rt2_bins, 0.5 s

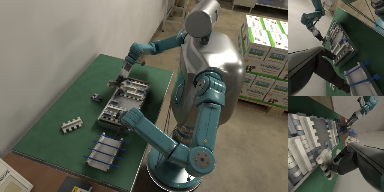R 482 -74 120, 54 -6 -84, 11 99 0, 1, tips 15 35 124, 16 57 125, 7 45 63. L 440 272 127, 42 1 -91, 0 100 1, 96, tips 15 12 123, 21 -106 124, 4 -106 125. Base. Camera 370 902 911, -4 -74 -67, -100 -2 8

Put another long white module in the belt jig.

0 97 177 110 129 128 97 254 128 128 128 128 128 128 128 128 128 128 128 128 128 128 128 0 128 128 128 128 128 128 128 128 128 128 128 128
